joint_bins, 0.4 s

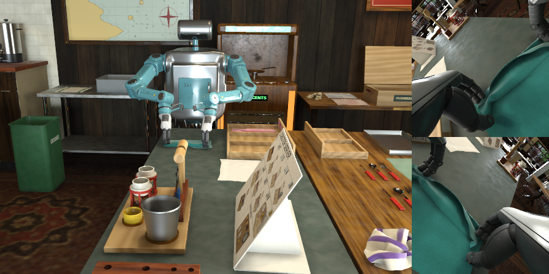R joints 72 21 -76 76 44 -71 53, 595 -101 21, -14 -1 -99, 99 5 -14, 36, tips 15 21 124, 21 71 125, 4 72 125. L joints 71 17 -72 69 43 -70 48, 610 96 20, -15 1 -99, -99 6 15, 37, tips 15 -21 124, 21 -72 125, 4 -73 126. Torso joints 322. Base. Camera 2459 190 601, -96 -5 -28, -5 100 1

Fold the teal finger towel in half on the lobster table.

127 131 129 136 130 122 130 97 128 128 128 128 128 128 128 128 128 126 132 128 140 127 122 135 97 128 128 128 128 129 128 128 128 128 128 128 128 128
